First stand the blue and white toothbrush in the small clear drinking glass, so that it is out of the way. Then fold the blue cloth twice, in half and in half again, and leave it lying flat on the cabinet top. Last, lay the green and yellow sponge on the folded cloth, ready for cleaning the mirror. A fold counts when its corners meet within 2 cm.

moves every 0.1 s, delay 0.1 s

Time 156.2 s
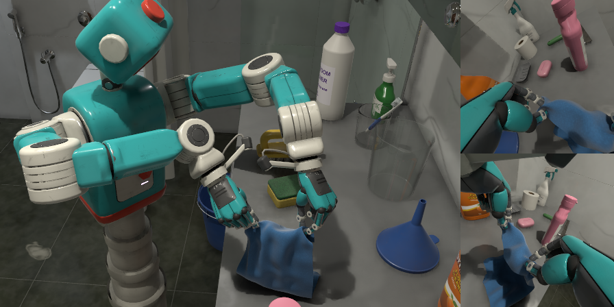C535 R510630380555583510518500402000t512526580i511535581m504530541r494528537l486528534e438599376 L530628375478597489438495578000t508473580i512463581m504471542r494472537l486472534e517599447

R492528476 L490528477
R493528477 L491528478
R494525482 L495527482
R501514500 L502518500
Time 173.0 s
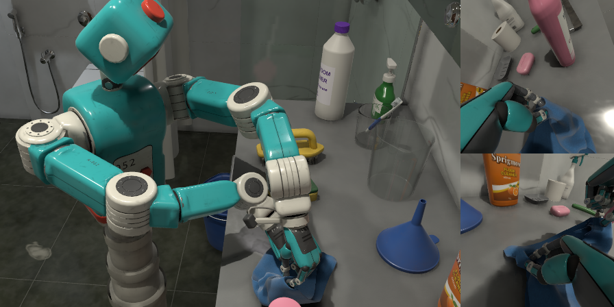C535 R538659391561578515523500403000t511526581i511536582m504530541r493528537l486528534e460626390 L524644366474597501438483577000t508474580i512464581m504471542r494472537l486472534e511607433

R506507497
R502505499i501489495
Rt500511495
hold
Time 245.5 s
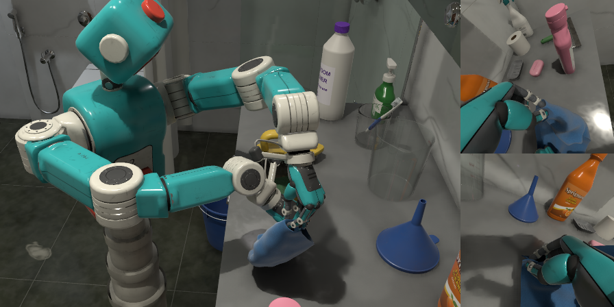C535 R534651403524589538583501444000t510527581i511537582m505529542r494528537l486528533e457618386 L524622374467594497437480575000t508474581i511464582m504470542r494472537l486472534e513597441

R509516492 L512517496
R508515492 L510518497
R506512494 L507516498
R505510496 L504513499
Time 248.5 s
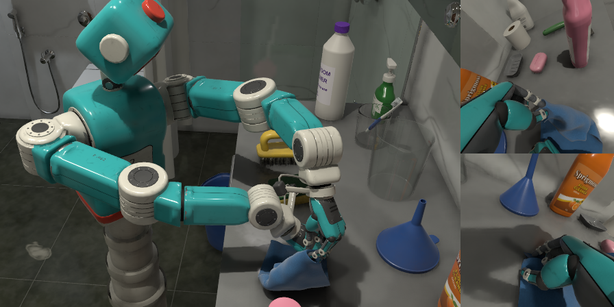C535 R542662397525589538583501444012t510516582i510546583m504528548r494527544l486526539e464626397 L532634371467594497437480575000t508474581i511464582m504470542r494472537l486472534e513605436

R496497501
R496495502
R495491502
R493488501
R491487501t500490500i500510500
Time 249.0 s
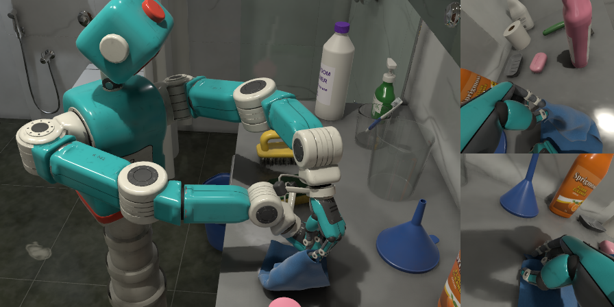C535 R542660397525589538583500444012t510516582i510546583m504528549r494527544l486526539e464625396 L532634371467594497437480575000t508474581i511464582m504470542r494472537l486472534e513605436

R489488502t500488500i500512500
R489490502t500489500
R489492502
R491495502
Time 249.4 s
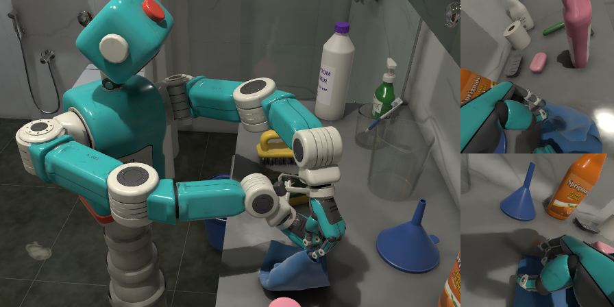C535 R539655397525589538583500444027t510506582i510557583m504528549r494527544l486526539e461622391 L532634371467594497437480575000t508474581i511464582m504470542r494472537l486472534e513605436

hold
hold
hold
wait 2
R496499501
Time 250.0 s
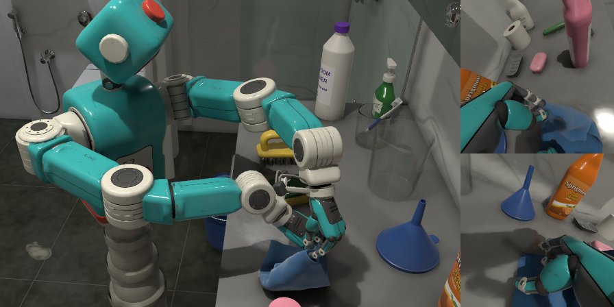C535 R537654398525589538583501444030t510503582i510558583m504528549r494527544l486526539e459621389 L532634371467594497437480575000t508474581i511464582m504470542r494472537l486472534e513605436

hold
hold
hold
R488495510500502499500t500504500i499496500
R479490519501505499500
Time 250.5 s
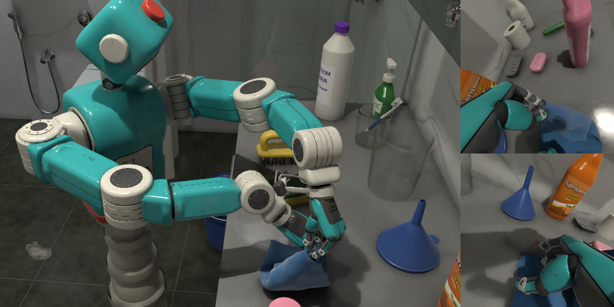C535 R537654398525589538583501444030t510503582i510558583m504528549r494527544l486526539e459621389 L532634371467594497437480575000t508474581i511464582m504470542r494472537l486472534e513605436

R470486523501508499500t500504500i500496500e486491484
R466485522502512498500t500500499i501500500e485491485
R467488515502515497500t500506499i501494499r500500499
R470492506502518497500t500502500i500499500r500499500
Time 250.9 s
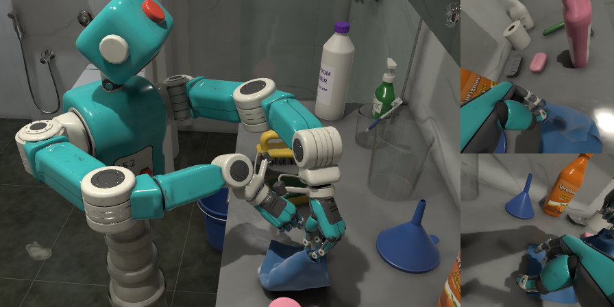C535 R527649406531588536576500435024t510507582i510554583m504528549r494527544l486526539e453617382 L532634371467594497437480575000t508474581i511464582m504470542r494472537l486472534e513606436

R473494500502519497500t500506500i500494499r500500499
R475495497503519498500t500499500i500502500r499500500
R476496495503519498500i500502500
R476498493502518497500
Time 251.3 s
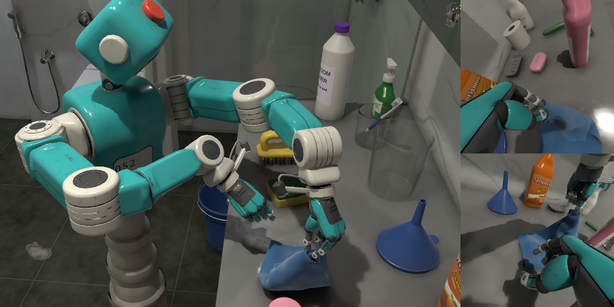C535 R516646406543586529556499417018t510511582i510550582m504528549r494527543l486526539e449614379 L532634371467594497437480575000t508474581i511464582m504470542r494472537l486472534e513606436

R477499491501518497500
R479500490501517498500
R484500491500513499500
R489500494500508499500
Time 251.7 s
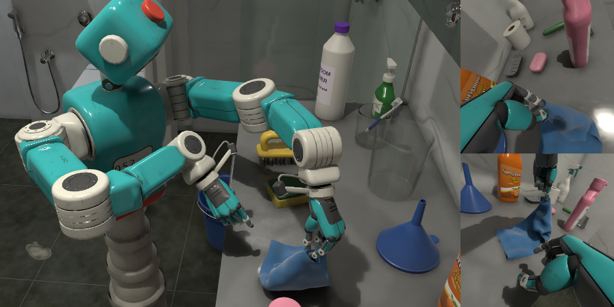C535 R507646402553583518533499406022t510509582i510553583m504528549r493527543l486526539e446614376 L532634371467594497437480575000t508474581i511464582m504470542r494472537l486472534e513606436

R494499497500504500500
hold
hold
R498500501
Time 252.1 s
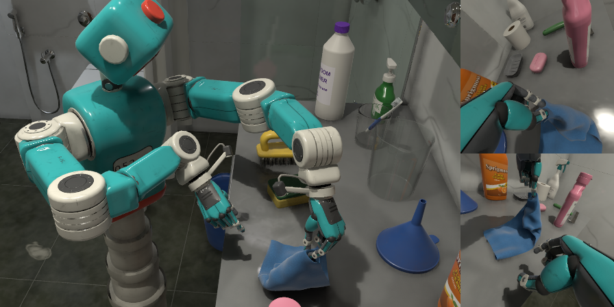C535 R505646400554583514525499403022t510509582i510553583m504528549r493527543l486526539e445614376 L532634371467594497437480575000t508474581i511464582m504470542r494472537l486472534e513606436

hold
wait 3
R500500501
hold
R500500501
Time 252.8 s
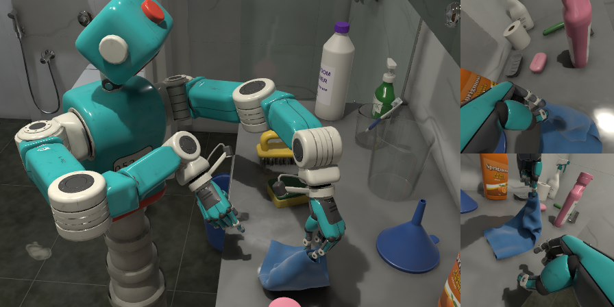C535 R505646400554583514525499403022t510509582i510553583m504528549r493527543l486526539e445614376 L532634371467594497437480575000t508474581i511464582m504470542r494472537l486472534e513606436

hold
R499499500
hold
L497500506499499499500e503495503
L498500511499498498500
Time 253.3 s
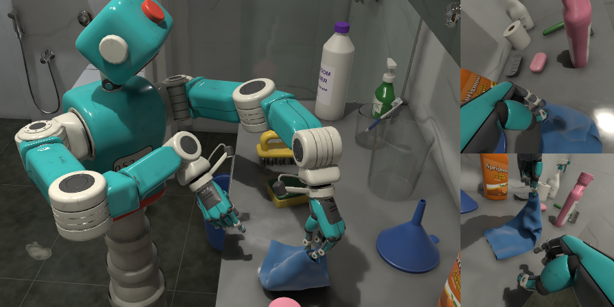C535 R505646400554583514525499403022t510509582i510553583m504528549r493527543l486526539e445614376 L532634371467594497437480575000t508474581i511464582m504470542r494472537l486472534e513606436

L498501516498498498500
L498501517498498497500
L497502517498497497500
L497502516498497497500
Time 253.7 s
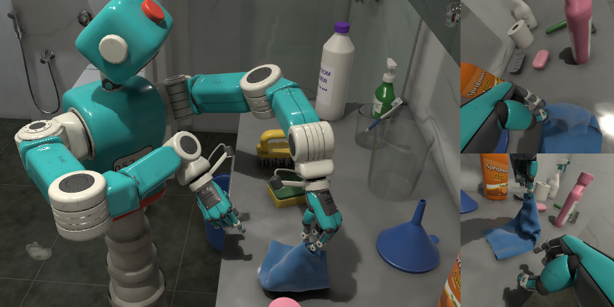C535 R505646400554583514525499403022t510509582i510553583m504528549r493527543l486526539e445614376 L532635376470595493434484574000t508474581i511464582m504470542r494472537l486472534e517602445

L498501516498497498500
L499500515498497498500
L499500512498498498500
hold
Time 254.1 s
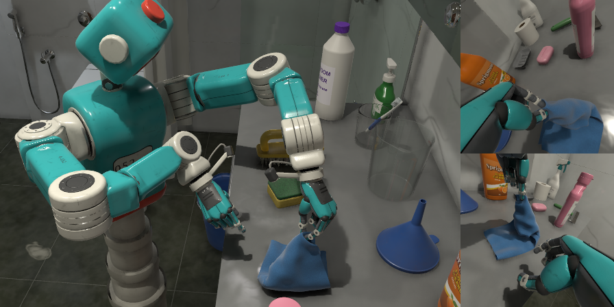C535 R505646400554583514525499403022t510509582i510553583m504528549r493527543l486526539e445614376 L532636382474596489430489571000t508474581i511464582m504470542r494472537l486472534e520600453

hold
hold
hold
hold
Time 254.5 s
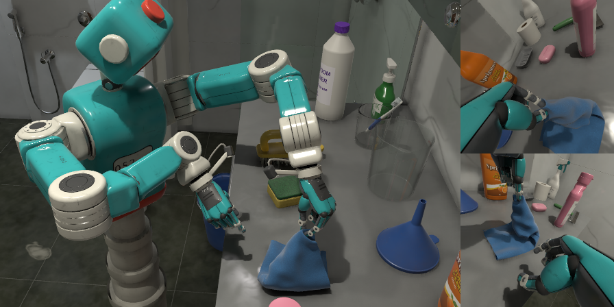C535 R505646400554583514525499403022t510509582i510553583m504528549r493527543l486526539e445614376 L532636384475596488430490571000t508474581i511464582m504470542r494472537l486472534e521600455

L499499500
hold
hold
hold
hold
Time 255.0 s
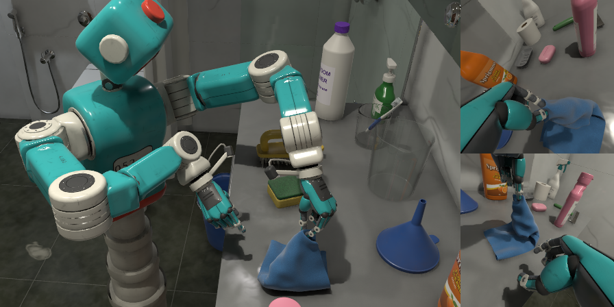C535 R505646400554583514525499403022t510509582i510553583m504528549r493527543l486526539e445614376 L533636383475596488430490571000t508474581i511464582m504470542r494472537l486472534e521600454

L500506506499499499500
L503512512499498498500
L506516516499497497500
L506516517498497497500
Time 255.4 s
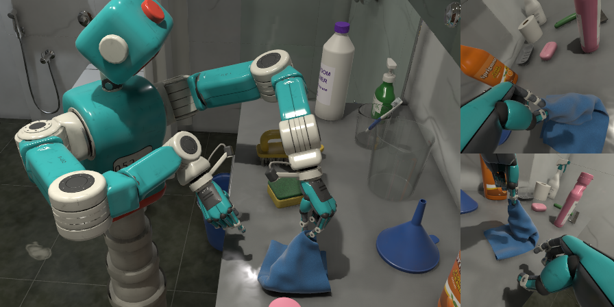C535 R505646400554583514525499403022t510509582i510553583m504528549r493527543l486526539e445614376 L534639386477596487428492569000t508474581i511464582m504470542r494472537l486472534e522601457

L505516515498498498500
L504515512499498499500
L503515509499498499500
L502515507499499498500
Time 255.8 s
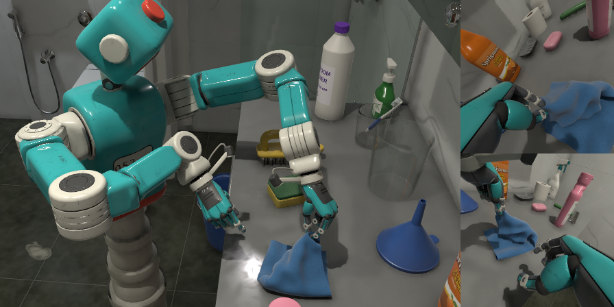C535 R505646400554583514525499403022t510509582i510553583m504528549r493527543l486526539e445614376 L537646392479596484426496567000t508474581i511464582m504470542r494472537l486472534e524603463

L502515507499499498500
L503513506498499498500
L502513507498499498500
L501512507499499499500
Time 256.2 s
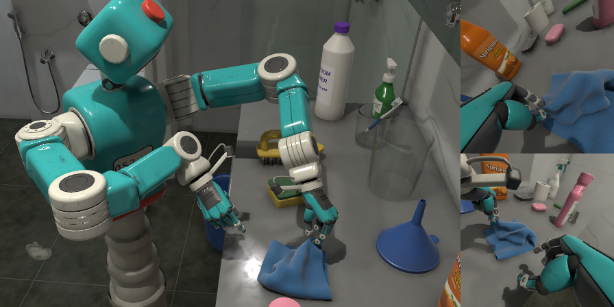C535 R505646400554583514525499403022t510509582i510553583m504528549r493527543l486526539e445614376 L539652394482597481425499566000t508474581i511464582m504470542r494472537l486472534e525606466

L499507504
hold
hold
hold
R503501496500496500500t500505500i500495500r501500500 L499500501498499501500
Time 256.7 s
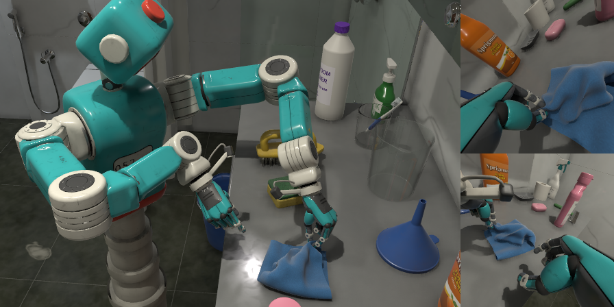C535 R505646400554583514525499403022t510509582i510553583m504528549r493527543l486526539e445614376 L539655396483597480424500565000t508474581i511464582m504470542r494472537l486472534e526608467

R508503491500491500500 L499500502496499502500
R514506487500486501500t500503500i500498500 L498500501495500504500
R517507484500483501500t501508499i501493499m501500499 L498500501494500505500
R519507483500483501500t500501500i500497500m501500500 L499500501494500505500
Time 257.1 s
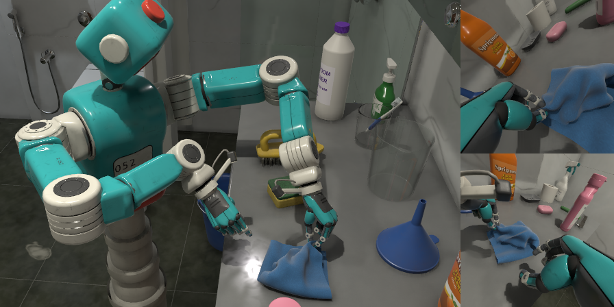C535 R509647397551583520537500407016t510513582i510549583m504528549r494527543l486526539e443615374 L539655396480595476424500565000t508474581i511464582m504470542r494472537l486472534e526609469

R519507483500483501500t500506499i500492499m500500499r500500499 L499500501495500504500
R520509485499484501500t499498501i499502501m500500501r499500500 L499499501496500503500
R520511486499485500500t500498501 L499499501497500502500
R516509489500488500500r500500501 L499500501498500502500
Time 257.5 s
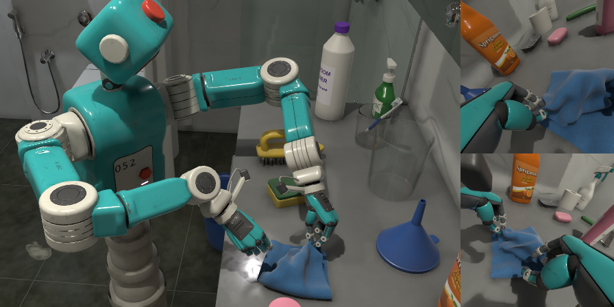C535 R518651390543584532558501419009t510517581i510544582m504528548r494527543l486526539e442618373 L540655396474591469424500565000t508474581i511464582m504470542r494472537l486472534e527611471

R511505491500492500500i500502500 L499500501498500501500
R505502495499496500500t500499500
L498499500500500500500
hold
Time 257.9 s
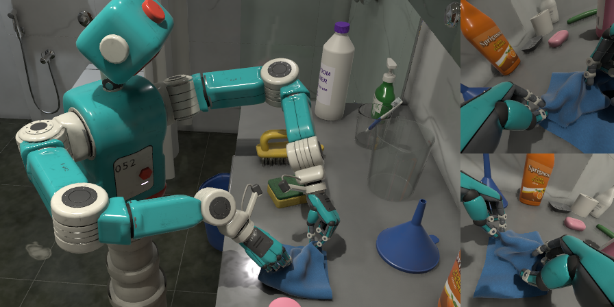C535 R523654386538585537568500427014t510514582i510548583m504528549r494527544l486526539e445620375 L540655396472590466424501565000t508474581i511464582m504470542r494472537l486472534e527612472

hold
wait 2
R497499501
hold
hold
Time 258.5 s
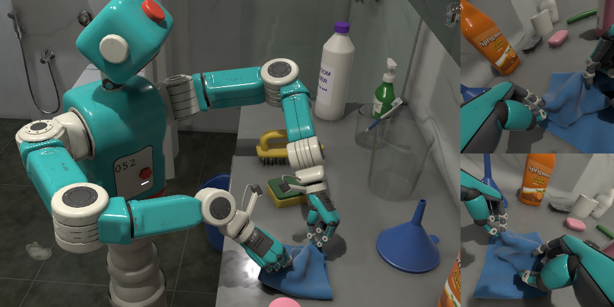C535 R523654387538585536568500427014t510514582i510548583m504528549r494527544l486526539e445620375 L540655396472590467424501565000t508474581i511464582m504470542r494472537l486472534e527612471

hold
R498502501498502497500
R497504501495504495500
R497506502492506493500
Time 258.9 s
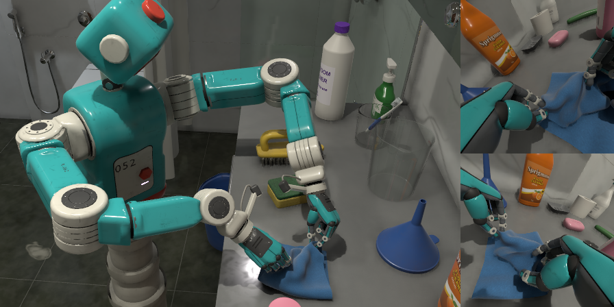C535 R523655387541585534567497426014t510514582i510548583m504528549r494527544l486526539e444620375 L540655396472590467424501565000t508474581i511464582m504470542r494472537l486472534e527612471

R497507502492507492500
R497508503494505494500
R498507502497502496500
R498507501499501498500
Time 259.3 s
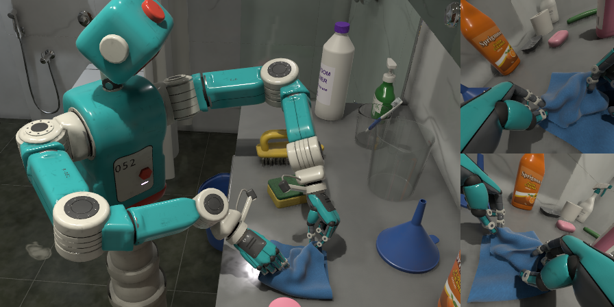C535 R523658387551583522560484422014t510514582i510548583m504528549r494527544l486526539e444624375 L540655396472590467424501565000t508474581i511464582m504470542r494472537l486472534e527612471

R498507500
R498505500
hold
hold
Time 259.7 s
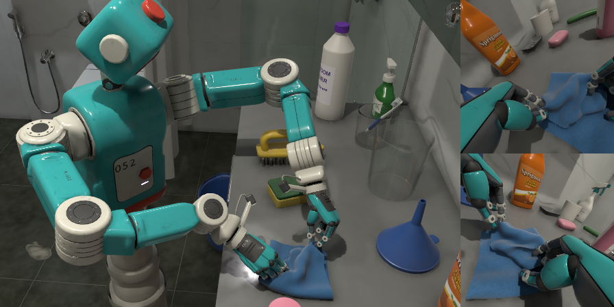C535 R523660387552583521559483422014t510514582i510548583m504528549r494527544l486526539e444626375 L540655396472590467424500565000t508474581i511464582m504470542r494472537l486472534e527612471

hold
R499497501
R500496502
R501497502
R501498501
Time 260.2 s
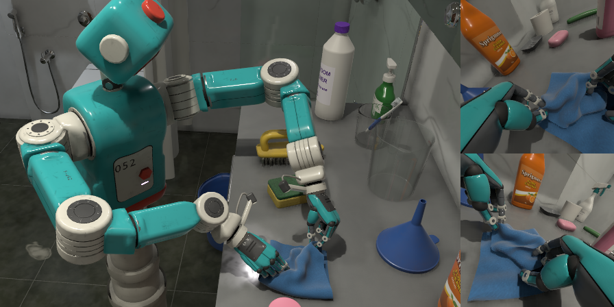C535 R523660387552583521559483422014t510514582i510548583m504528549r494527544l486526539e444626375 L540655396472590467424501565000t508474581i511464582m504470542r494472537l486472534e527612471

R500501500
R499503500t500502500i500498500
R498503501t501507499i501492499m500500499r500500499
R497501502t500505500i500494500m500501500r499500500
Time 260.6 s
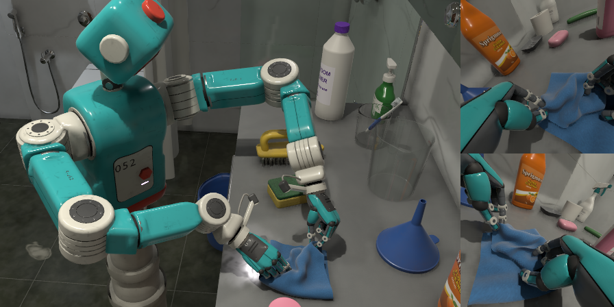C535 R524660387552583521560483422013t510515582i510547583m504528549r494527544l486526539e445626376 L540655396472590467424501565000t508474581i511464582m504470542r494472537l486472534e527612471

R496500503t500505499i500495499r500500499
Rt500509498i501491497m500500499r500500499l500500499
R497499502t501514495i502486494m500500498r500500498l500500498
R496500502i502489496r500500498
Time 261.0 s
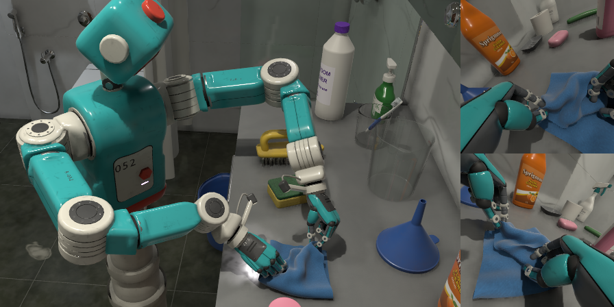C535 R523661388552583521560483422000t510524581i511537581m504529548r493526543l486526538e445627375 L540655396472590467424501565000t508474581i511464582m504470542r494472537l486472534e527612471

R496500503m500500498r500500498
R496500503m500500498r500500498l501500498
Rt501506498i501494498m500500498
Rt500497503i499503503m500500503r500500503l500500503
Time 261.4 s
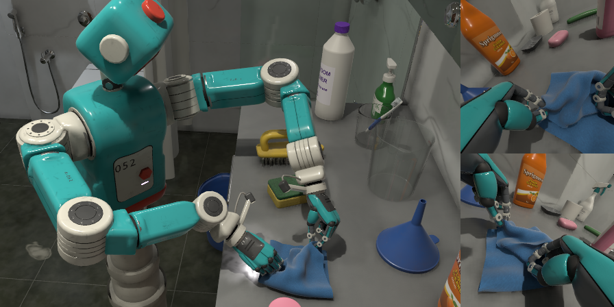C535 R523661389552583521560483422000t510528579i512534580m504529546r493526540l486526536e444627375 L540655396472590467424501565000t508474581i511464582m504470542r494472537l486472534e527612471

Ri499502503
Rt500500502i499500502
Rt500504501i500495499
Rt500505500i501494498
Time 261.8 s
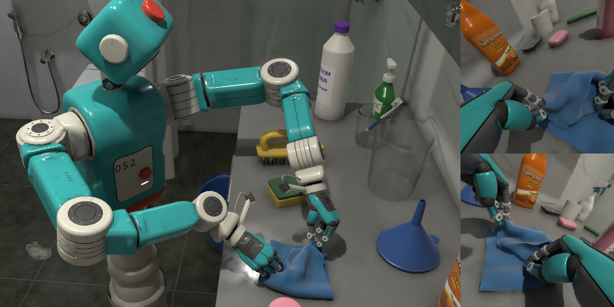C535 R523661389552583521559483422000t510526582i511535583m504529549r493526543l486526540e444627375 L540655396472590467424501565000t508474581i511464582m504470542r494472537l486472534e527612471

Rt500507499i501494498
hold
R499498500t500510497
R499495500t502515495i502489496m500500498r500500499l500500499
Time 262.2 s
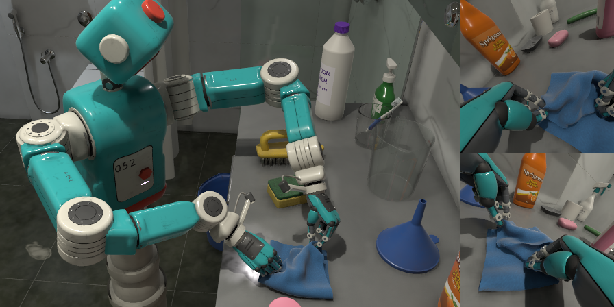C535 R523661389552583521559483422000t509527583i511534583m504529549r493526544l486526540e444627375 L540655396472590467424501565000t508474581i511464582m504470542r494472537l486472534e527612471

R498493501t503520492i503484492r500500498l500500498
R498492501t503519492m500500498l501500498
R497492501m500500498r500500498
R496493502m500500498r500500498l501500498
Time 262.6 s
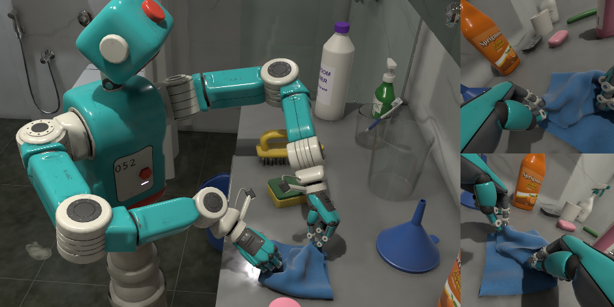C535 R523658389552583521559483421000t506531582i511531582m504530547r494526542l486526538e444626375 L540655396472590467424501565000t508474581i511464582m504470542r494472537l486472534e527612471

R497495502m500500498
Rt505507497i501493497m500500498r500500498
Rr500501499l500500499
Rt505508497i501492497m500499499
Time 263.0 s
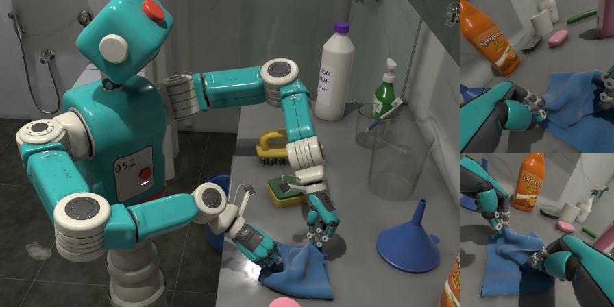C535 R522657389552583521559483421000t505532581i511531582m504531546r494526540l486526536e444625375 L540655396472590467424501565000t508474581i511464582m504470542r494472537l486472534e527612471

Rt506514495i503487494m500499499l500501499
Ri501488494m500500499r500500499
R498499500500498501500t504507497i500493496m500500499
R498498499500495502500t504494501i499507501m500499501r500500501l500500501
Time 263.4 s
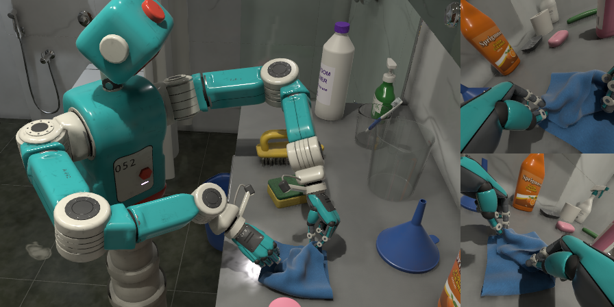C535 R522657389552583521560483422000t506534581i512527580m504531545r494527539l486527535e444625375 L540655396472590467424501565000t508474581i511464582m504470542r494472537l486472534e527612471

R498498498500492504500t504481502i497520503m500498503r500500503l500499504
R498497497500489505500t504478502i497523503m500499502
R498498497501486506500i498521503m500499503
R498498498501485506500r500500501
